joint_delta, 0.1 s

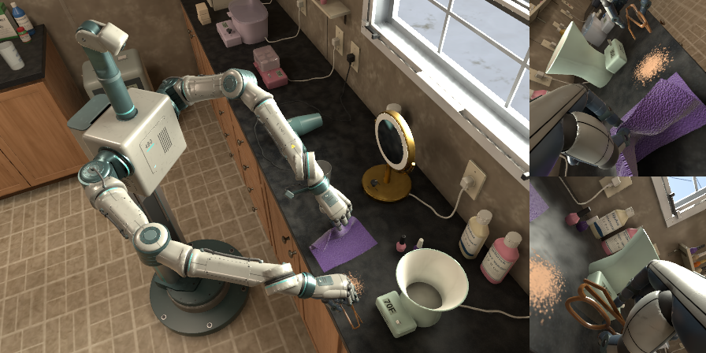R joints 84 30 87 42 -64 -26 -40, 830 -220 81, 51 -9 -86, 70 63 35, 17, tips 14 19 122, 15 69 122, 7 32 70, -8 29 64, -17 31 56. L joints 114 4 39 60 -56 -35 24, 726 13 83, 14 18 -97, -85 53 -2, 0, tips 23 -50 117, 21 -64 123, 6 -36 87, -8 -31 78, -19 -32 71. Torso joints 792. Camera 915 -683 1135, -34 57 -75, 91 40 -11

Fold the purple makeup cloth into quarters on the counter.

R501502497504498501504484t501511498i501489498m500500500r500500498l501500501 L475474497456496506497500t500489494i500507500m500500500r500500500l500500500
